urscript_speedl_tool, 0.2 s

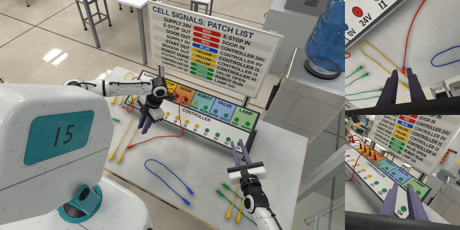R 268 809 488, -4 17 98, 95 -29 9, 23. L -134 868 603, -33 94 -11, 59 12 -80, 23. Base. Camera 981, 0 79 62, 100 0 0

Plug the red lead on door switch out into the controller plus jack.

speedl(in_tool([0.000, 0.000, 0.000, 0.00, 0.00, 0.00]), a=5) # right
rq_move(209) # right
speedl(in_tool([-0.079, -0.009, 0.128, -0.07, -0.86, 0.52]), a=5) # left
rq_move(209) # left
set_base([0.000, 0.000, 0.00])
